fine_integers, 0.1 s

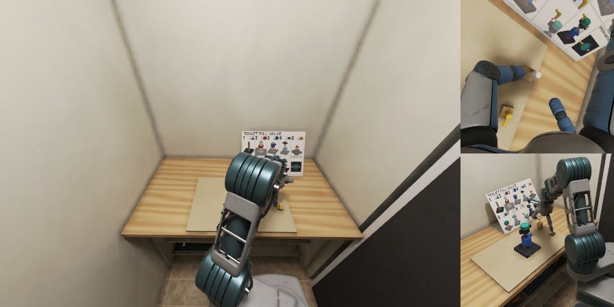R 544 -206 145, 47 -41 -78, -47 -86 17, 61, tips 0 -38 158, 124 0 138, 0 42 158, -124 0 138. Base. Camera 25 148 755, 79 -15 -60, -18 -98 0
54424,-20583,14487,26341,-5926,8251,6107,0,-3776,15781,12381,0,13831,0,4231,15789,-12400,0,13800,0,0,0

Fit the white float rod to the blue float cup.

54505,-20702,14433,26302,-5961,8306,5145,0,-3473,15781,12392,0,13821,0,3631,15789,-12363,0,13833,8,0,1
